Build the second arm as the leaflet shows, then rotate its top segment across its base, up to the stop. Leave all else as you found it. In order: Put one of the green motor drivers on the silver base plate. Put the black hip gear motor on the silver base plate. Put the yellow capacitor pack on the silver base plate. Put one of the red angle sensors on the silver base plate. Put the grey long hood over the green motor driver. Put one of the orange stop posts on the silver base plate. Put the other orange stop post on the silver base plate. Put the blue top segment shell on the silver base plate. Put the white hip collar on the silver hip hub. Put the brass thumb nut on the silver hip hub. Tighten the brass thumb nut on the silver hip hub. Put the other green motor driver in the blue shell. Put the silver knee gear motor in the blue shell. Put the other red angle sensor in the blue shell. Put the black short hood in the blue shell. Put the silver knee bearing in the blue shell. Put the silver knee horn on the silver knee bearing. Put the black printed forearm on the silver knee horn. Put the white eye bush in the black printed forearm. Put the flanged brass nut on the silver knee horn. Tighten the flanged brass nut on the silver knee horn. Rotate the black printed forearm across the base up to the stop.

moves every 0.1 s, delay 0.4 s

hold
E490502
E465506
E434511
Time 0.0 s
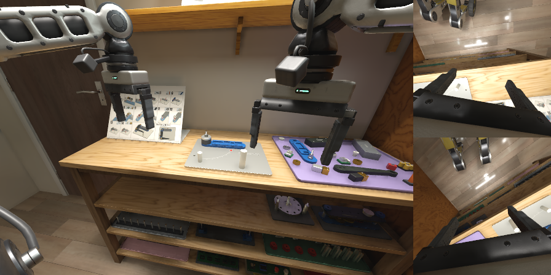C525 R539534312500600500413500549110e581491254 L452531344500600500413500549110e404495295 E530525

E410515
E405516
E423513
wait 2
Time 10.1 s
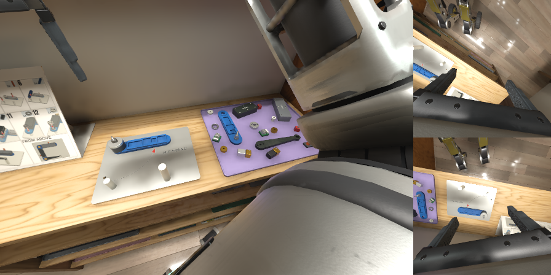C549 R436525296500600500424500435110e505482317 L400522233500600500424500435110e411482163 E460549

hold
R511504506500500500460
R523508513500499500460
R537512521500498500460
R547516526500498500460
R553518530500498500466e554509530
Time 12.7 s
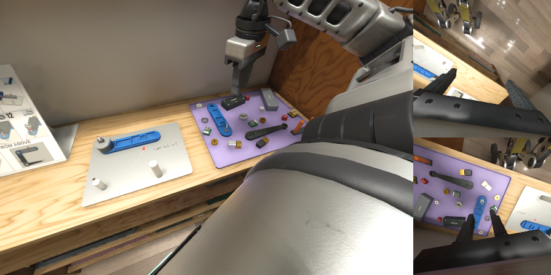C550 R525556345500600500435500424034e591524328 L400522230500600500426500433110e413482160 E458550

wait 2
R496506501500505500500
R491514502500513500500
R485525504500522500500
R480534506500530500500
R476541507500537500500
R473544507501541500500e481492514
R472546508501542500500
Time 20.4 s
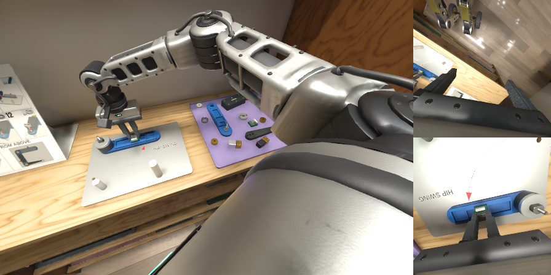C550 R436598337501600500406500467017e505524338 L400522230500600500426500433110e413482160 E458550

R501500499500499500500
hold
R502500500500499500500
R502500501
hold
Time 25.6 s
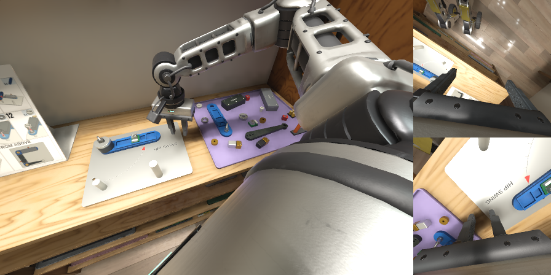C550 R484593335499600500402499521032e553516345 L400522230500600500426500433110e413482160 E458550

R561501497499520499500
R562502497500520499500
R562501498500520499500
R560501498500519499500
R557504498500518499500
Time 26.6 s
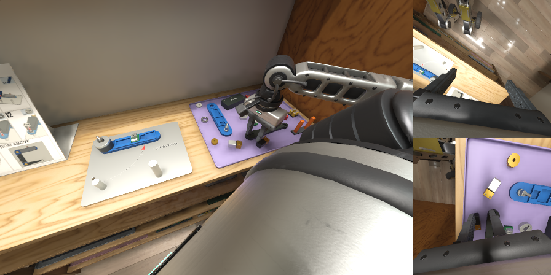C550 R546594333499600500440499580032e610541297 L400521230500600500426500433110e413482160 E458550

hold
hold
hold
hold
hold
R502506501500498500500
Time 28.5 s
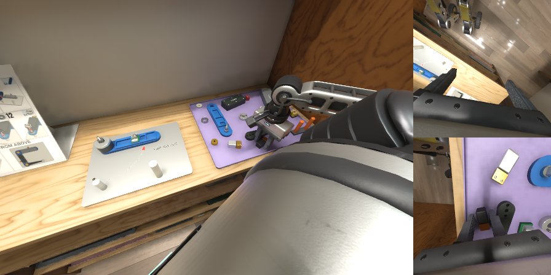C550 R551604333500600500441500581030e611542293 L400522230500600500426500433110e413482160 E458550

R498489500500502500500
R492478500500506500500
R476473500500518500500
R461474500500531500500e484492544
R452481501500538500500e474486556
R449489501500541500500
R447494501500543500500
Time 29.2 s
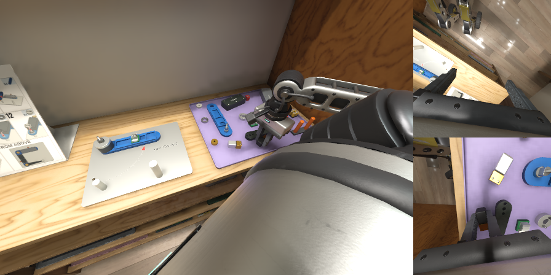C550 R549598333500600500447500585021e610541298 L400522230500600500426500433110e413482160 E458550

R444497500500545501500
R442498500500547501500
R441498500500548501500
R440498500500548501500
R439499500500548501500
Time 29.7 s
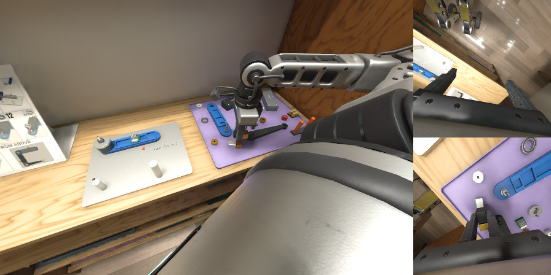C550 R522591333501600500516500599021e590527328 L400522230500600500426500433110e413482160 E458550

R439499500500549501500
R439498501500549501500
R440498501500548501500
R440498501501548501500
R440498501501549501500
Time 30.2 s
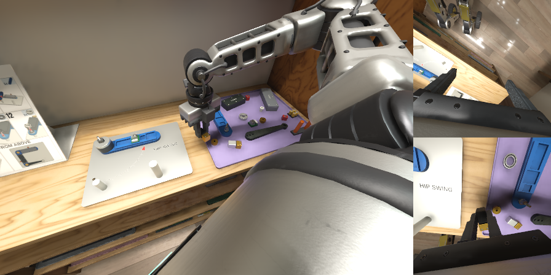C550 R494590333501600500582499558021e562516343 L400522230500600500426500433110e413482160 E458550

R440498500500549501500e443498490
R440499501500548501500
R440501501501548501500
R445507501501544501500e448506478
R452514501500539501500e454511477
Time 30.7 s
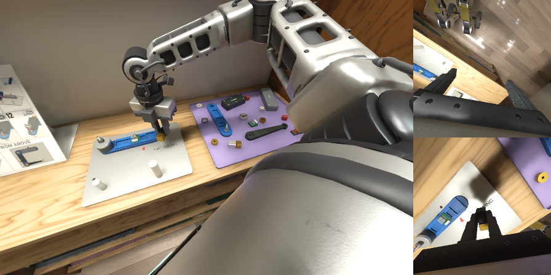C550 R459589333501600500593499464021e524513344 L400522230500600500426500433110e413482160 E458550

R467519502500527501500
R484521502500513501500
R496515502501504501500
hold
hold
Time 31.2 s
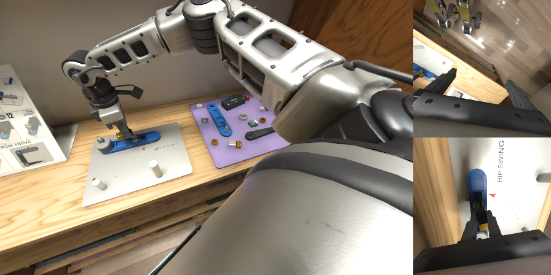C550 R430593333500600500540499408021e498518333 L400522230500600500426500433110e413482160 E458550

hold
hold
hold
R500500500
hold
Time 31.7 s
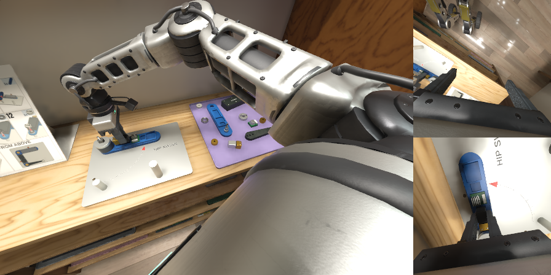C550 R428598333500600500534501406021e497520332 L400522230500600500426500433110e413482160 E458550

hold
R499501500
R499502499
R499502500
R500502501
R500502500
R500501500500501500500
R500501499
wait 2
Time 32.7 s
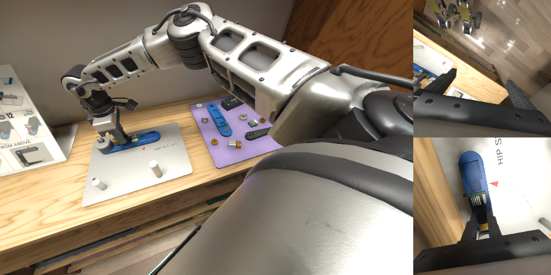C550 R427598333500600500534500406021e496521332 L400522230500600500426500433110e413482160 E458550

R500501501500499500500
R500502501
R500502500
hold
hold
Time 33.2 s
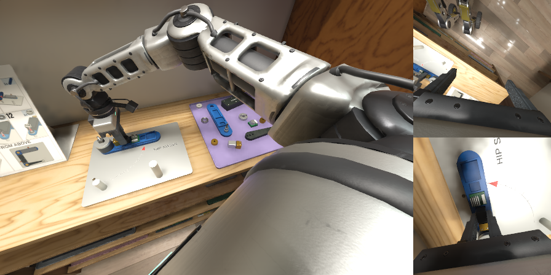C550 R427599333500600500533500406021e496521332 L400522230500600500426500433110e413482160 E458550

hold
R500505500
R500509500
R500513500
R500516500
R500516500
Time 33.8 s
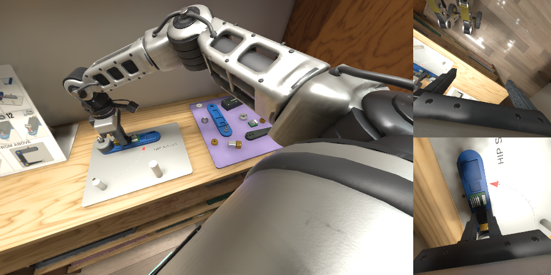C550 R428600333500600500534500406021e496522332 L400522230500600500426500433110e413482160 E458550

hold
R500516500
hold
hold
R499511500
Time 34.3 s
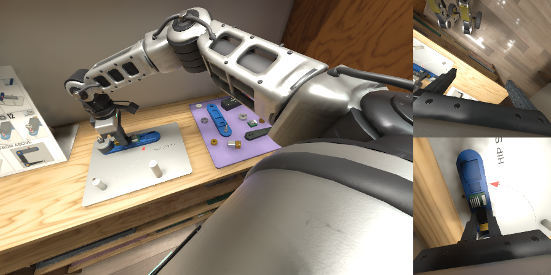C550 R427600334499600501534501406021e495523332 L400522230500600500426500433110e413482161 E458550

R499506500
R499501500
R499498500
R499497500
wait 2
R499499500500500500510
hold
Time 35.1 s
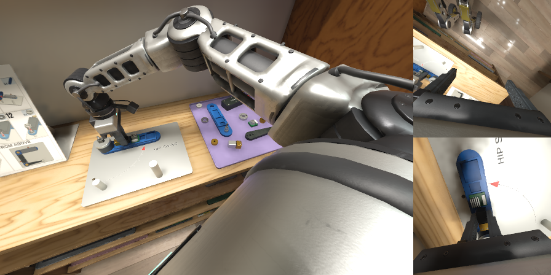C550 R428600333500600500533501406021e496522332 L400522230500600500426500433110e413482160 E458550

R499500500
hold
hold
hold
hold
hold
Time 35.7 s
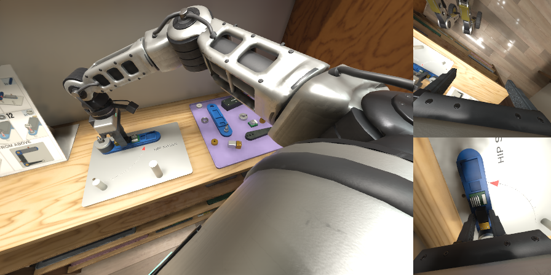C550 R427600333499600500533501406031e496522332 L400522230500600500426500433110e413482160 E458550

R503488501500498500500
R509477502500495500517
R525472507500486500500
R543476511499477499500
R556483514499470499500
R561491515500467500500
R563496515500465500500
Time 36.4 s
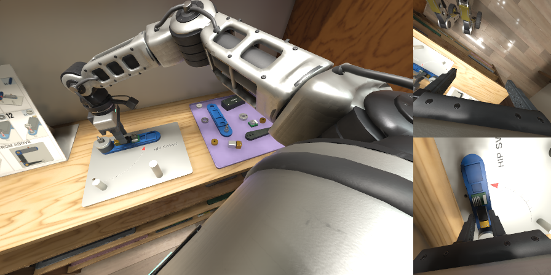C550 R430594334499600501539501408048e502517335 L400522230500600500426500433110e413482160 E458550

R564498515500465499500
R564499516500465499500e562499505
R564500516500465499500
R564499515500465499500
R564499515499465499500
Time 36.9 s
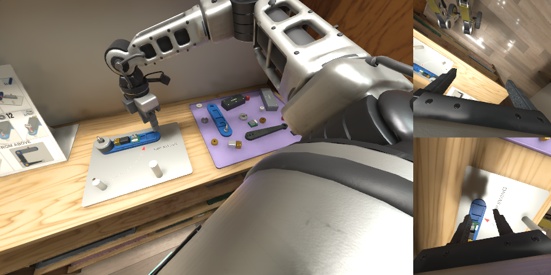C550 R457587341499600500579501439048e527512344 L400522230500600500426500433110e413482160 E458550

R564499516500465499500
R564500516500465499500
R563499515500465499500
R563499515500465499500
R563499516500465499500
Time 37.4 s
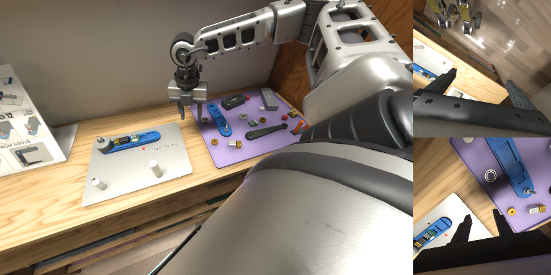C550 R494586350499600500600501505048e568517341 L400522230500600500426500433110e413482160 E458550

R564499516500466499500
R564499516500466499500
R564499517500465499500e526525466
R564499517500465499500e520524469
R563499516500465500500e514519474
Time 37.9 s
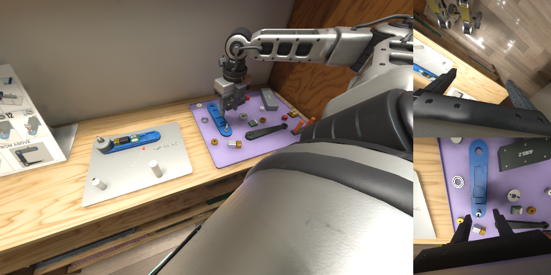C550 R525585357499600500580500560048e591527328 L400522230500600500426500433110e413482160 E458550

R564499516500466499500e511512478
R564500516500466499500e508507483
R564504516500465499500e506504487
R562509516500466499500e504501491
R554520514501471499500e502501496
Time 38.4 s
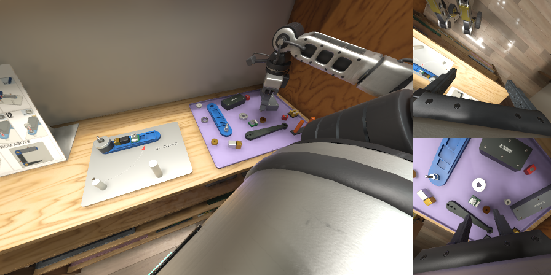C550 R562585366499600500522500598048e605540308 L400522230500600500426500433110e413482160 E458550

R544528511501477499500
R527528507500486499500
R511521504500494499500
R502512502
hold
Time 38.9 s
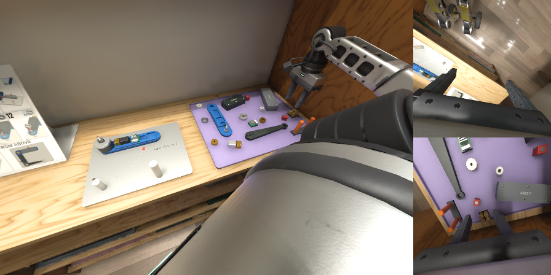C550 R593591374499600500464500593048e607542304 L400522230500600500426500433110e413482160 E458550

hold
hold
hold
R500506500500501500500
R499511500500502500500
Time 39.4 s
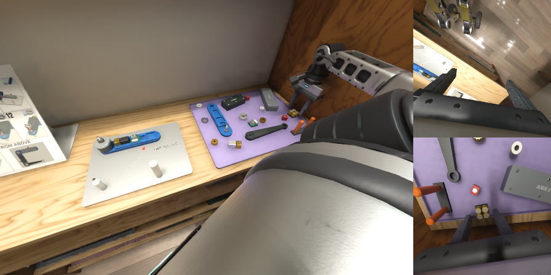C550 R597598375500600500456500590048e607541304 L400522230500600500426500433110e413482160 E458550

R499512500
R500509500
R500506500
R500502500e500503498
Re500503498
hold
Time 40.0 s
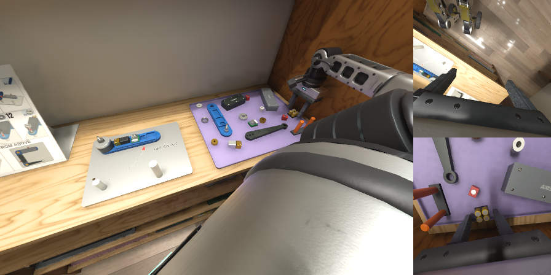C550 R597602375500600500458500591048e607541304 L400522230500600500426500433110e413482160 E458550

hold
R500500500500500500460
R500500500500500500460
R500500500500500500460
R500500500500500500490
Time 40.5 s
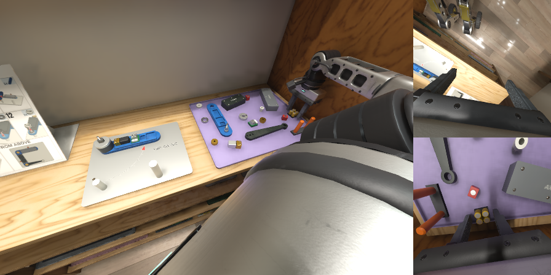C550 R597603375500600500458500591048e607542304 L400522230500600500426500433110e413482160 E458550

R500500500500500500490
R500500500500500500490
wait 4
R499488500
R495475499500501500500
R481466496500506500500e501499498
R466465492500511500500e499501502
R452472489500516500500e498500504
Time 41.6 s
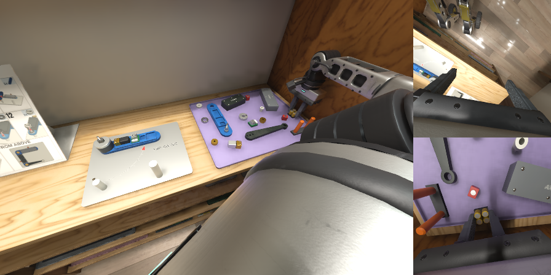C550 R597603375500600500458500591029e607542304 L400522230500600500426500433110e413482160 E458550

R444481487500518500500e496497509
R440489486499519501500e494494514
R438494486499520501500e492492518
R438497486500520501500e489489522
R438497486500520501500e486487525
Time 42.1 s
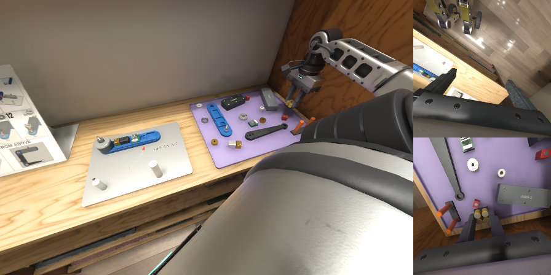C550 R581587372501600501475499597029e607541305 L400522230500600500426500433110e413482160 E458550

R438498485500520501500
R438498486500520501500
R438498485500520501500
R438498485499520501500
R437498486499520501500
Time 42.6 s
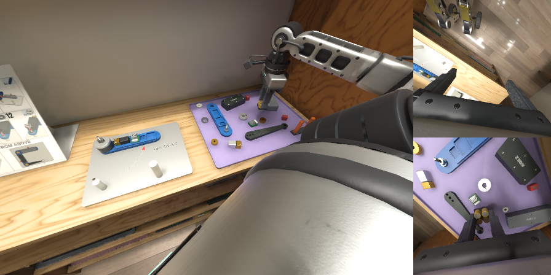C550 R548584364501600500512500599029e600534317 L400522230500600500426500433110e413482160 E458550

R437498486500520501500
R437497486500520501500e449473528
R438497486500520501500
R438497487500521500500
R437498486500521500500
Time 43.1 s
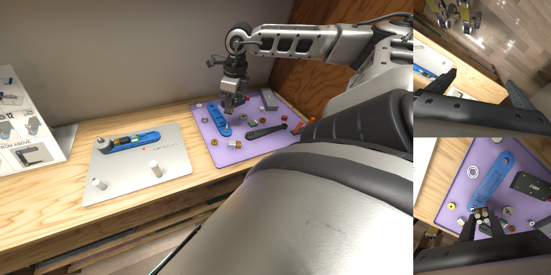C550 R515583356501600500546500589029e581521335 L400522230500600500426500433110e413482160 E458550

R437499486500520501500
R438501486500520501500
R439506486500520501500e438495499
R441513487500519501500
R450524489501516501500
